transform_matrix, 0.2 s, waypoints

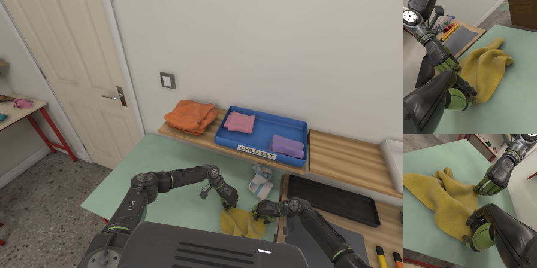R 516 -99 17, 1 1 -100, 10 99 1, 23, tips 15 28 124, 21 66 125, 4 65 125, -12 66 122, -28 68 109. L 508 66 32, 0 1 -100, 9 100 1, 0, tips 14 -39 125, 24 -52 126, 3 -51 127, -13 -47 121, -28 -49 109. Base. Camera 29 4 923, 69 28 -67, 38 -93 0
right matrix: -0.995 0.104 0.007 0.516 0.104 0.995 0.006 -0.099 -0.007 0.007 -1.000 0.017; gripper: 0.023; thumb: 0.015 0.028 0.124; index: 0.021 0.066 0.125; middle: 0.004 0.065 0.125; ring: -0.012 0.066 0.122; little: -0.028 0.068 0.109
left matrix: -0.996 0.092 -0.002 0.508 0.092 0.996 0.006 0.066 0.003 0.006 -1.000 0.032; gripper: 0.000; thumb: 0.014 -0.039 0.125; index: 0.024 -0.052 0.126; middle: 0.003 -0.051 0.127; ring: -0.013 -0.047 0.121; little: -0.028 -0.049 0.109
base: 0.000 0.000 0.000

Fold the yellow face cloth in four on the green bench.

right matrix: -0.995 0.104 0.004 0.515 0.104 0.995 0.003 -0.097 -0.004 0.004 -1.000 0.013; gripper: 0.017; thumb: 0.015 0.031 0.125; index: 0.021 0.061 0.125; middle: 0.004 0.060 0.125; ring: -0.012 0.061 0.122; little: -0.027 0.063 0.109
left matrix: -0.996 0.093 -0.002 0.508 0.093 0.996 0.007 0.066 0.003 0.006 -1.000 0.032; thumb: 0.018 -0.064 0.115; index: 0.020 -0.036 0.119; middle: 0.004 -0.043 0.122
